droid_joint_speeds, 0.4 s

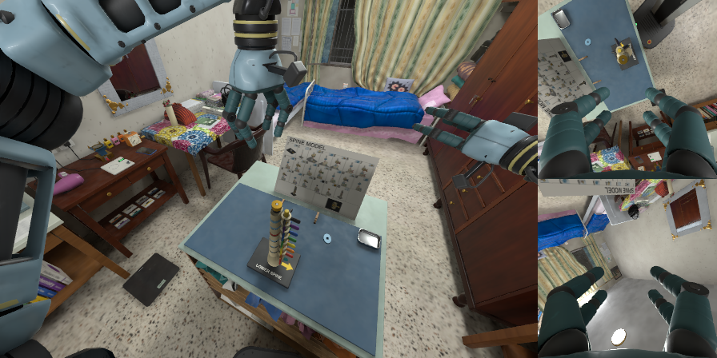R joints 39 104 -33 123 -95 6 130, 548 -319 534, 92 39 -11, -32 86 39, 59, tips 19 -38 131, 19 37 131, -19 37 131, -19 -38 131. L joints 126 19 -90 75 -59 109 -163, 447 60 547, 0 0 -100, -72 69 0, 45, tips 19 31 131, 19 -31 131, -19 -31 131, -19 31 131. Torso joints 841. Base. Camera 135 8 717, 73 8 -68, 11 -99 0

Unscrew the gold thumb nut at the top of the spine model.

[0.05, 0.00, -0.09, 0.02, -0.18, -0.03, 0.15, 0.47, 0.000, 0.000, 0.000, 0.000, 0.000, 0.000, 0.000, 0.000, 0.000, 0.000, 0.000, 0.000, -0.02, 0.03, -0.01, 0.06, -0.01, -0.03, 0.02, 0.59, 0.000, 0.000, 0.000, 0.000, 0.000, 0.000, 0.000, 0.000, 0.000, 0.000, 0.000, 0.000, -0.087, 0.000, 0.000, 0.000]
